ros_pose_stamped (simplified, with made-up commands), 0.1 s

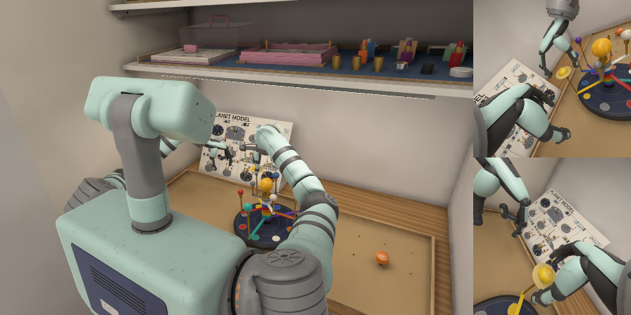R 583 123 197, -4 19 -98, 87 49 6, 66, tips 12 0 104, 20 79 105, 5 78 105. L 531 236 196, -9 -15 -98, -87 50 0, 32, tips 13 -9 105, 13 -69 105, 5 -36 63. Base. Camera -220 -345 737, 72 50 -48, 54 -84 -6
right_pose: {position: {x: 0.5826, y: 0.1230, z: 0.1966}, orientation: {x: -0.498, y: -0.862, z: -0.071, w: 0.064}}
right_gripper: {position: 0.0660}
right_thumb: {thumb_x: 0.0121, thumb_y: 0.0000, thumb_z: 0.1042}
right_index: {index_x: 0.0201, index_y: 0.0787, index_z: 0.1050}
right_middle: {middle_x: 0.0050, middle_y: 0.0784, middle_z: 0.1050}
left_pose: {position: {x: 0.5308, y: 0.2363, z: 0.1955}, orientation: {x: 0.498, y: -0.863, z: 0.044, w: 0.075}}
left_gripper: {position: 0.0316}
left_thumb: {thumb_x: 0.0132, thumb_y: -0.0086, thumb_z: 0.1045}
left_index: {index_x: 0.0129, index_y: -0.0694, index_z: 0.1055}
left_middle: {middle_x: 0.0047, middle_y: -0.0362, middle_z: 0.0625}
base: {forward: 0.0000, left: 0.0000, turn_left: 0.000}

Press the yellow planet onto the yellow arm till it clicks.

right_pose: {position: {x: 0.5832, y: 0.1222, z: 0.2098}, orientation: {x: -0.498, y: -0.862, z: -0.071, w: 0.064}}
right_thumb: {thumb_x: 0.0122, thumb_y: 0.0001, thumb_z: 0.1042}
right_index: {index_x: 0.0200, index_y: 0.0785, index_z: 0.1051}
right_middle: {middle_x: 0.0050, middle_y: 0.0782, middle_z: 0.1051}
left_pose: {position: {x: 0.5308, y: 0.2364, z: 0.1955}, orientation: {x: 0.498, y: -0.863, z: 0.043, w: 0.074}}
left_thumb: {thumb_x: 0.0132, thumb_y: -0.0087, thumb_z: 0.1045}
left_index: {index_x: 0.0130, index_y: -0.0695, index_z: 0.1055}
left_middle: {middle_x: 0.0047, middle_y: -0.0362, middle_z: 0.0626}
base: {forward: -0.0001, left: 0.0000, turn_left: 0.000}
